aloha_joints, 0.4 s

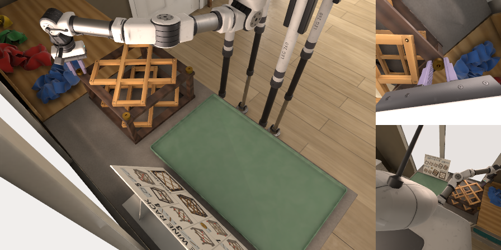R joints 4 105 98 51 73 93 -114, 823 -332 176, 0 0 -100, 86 -51 0, 26. Torso joints 686. Base. Camera 1024 527 934, -35 -41 -84, -72 70 -4
[0.069, 1.825, 1.717, 0.893, 1.283, 1.616, -1.985, 0.24, 0.686, 0.000, 0.000, 0.000]

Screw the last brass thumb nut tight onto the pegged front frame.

[0.069, 1.798, 1.666, 0.886, 1.333, 1.640, -1.014, 0.00, 0.686, 0.000, 0.000, 0.000]
